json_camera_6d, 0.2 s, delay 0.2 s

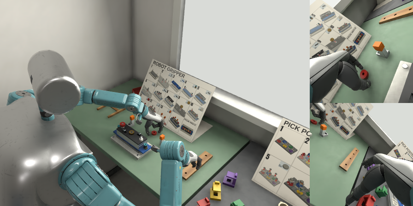R 121 275 1126, -3 82 57, 75 -36 56, 96, tips 15 -12 123, 21 106 124, 4 106 125. L -4 149 1464, -3 82 57, -93 18 -31, 26, tips 15 -18 124, 15 -75 125, 6 -43 74. Base. Camera 970, 3 -82 -57
{"right": {"position": [0.121, 0.275, 1.126], "rotation": [-0.666, -0.438, 0.604, 0.746, -0.362, 0.559], "gripper": 0.096, "thumb": [0.015, -0.012, 0.123], "index": [0.021, 0.106, 0.124], "middle": [0.004, 0.106, 0.125]}, "left": {"position": [-0.004, 0.149, 1.464], "rotation": [0.363, 0.538, -0.761, -0.931, 0.184, -0.314], "gripper": 0.026, "thumb": [0.015, -0.018, 0.124], "index": [0.015, -0.075, 0.125], "middle": [0.006, -0.043, 0.074]}, "base": [0.000, 0.000, 0.000]}

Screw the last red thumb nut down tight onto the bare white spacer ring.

{"right": {"position": [0.121, 0.275, 1.126], "rotation": [-0.666, -0.438, 0.604, 0.746, -0.362, 0.559], "gripper": 0.096, "thumb": [0.015, -0.012, 0.123], "index": [0.021, 0.106, 0.124], "middle": [0.004, 0.106, 0.125]}, "left": {"position": [-0.003, 0.149, 1.465], "rotation": [0.363, 0.538, -0.761, -0.931, 0.186, -0.313], "gripper": 0.015, "thumb": [0.015, -0.027, 0.123], "index": [0.016, -0.065, 0.124], "middle": [0.006, -0.043, 0.072]}, "base": [0.000, 0.000, 0.000]}
